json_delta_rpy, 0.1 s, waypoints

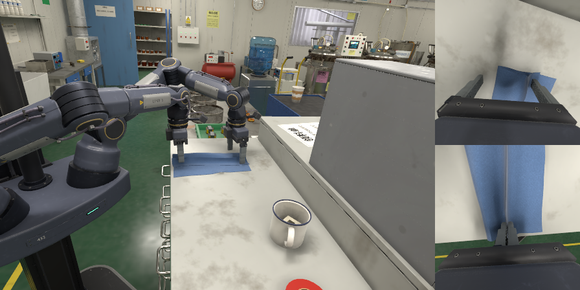R 260 359 22, 10 -1 -100, 73 -67 8, 2. L 384 539 15, 4 5 -100, 82 -57 0, 107. Camera 790 -213 456, -50 75 -43, 82 57 6

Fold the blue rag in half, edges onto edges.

{"right": {"position": {"x": -2.4, "y": -0.8, "z": -1.9}, "rotation": {"roll": 2.7, "pitch": 3.1, "yaw": -0.3}, "grip": 0.00}, "left": {"position": {"x": 0.7, "y": 0.1, "z": -2.0}, "rotation": {"roll": 0.5, "pitch": 0.1, "yaw": 0.2}}}
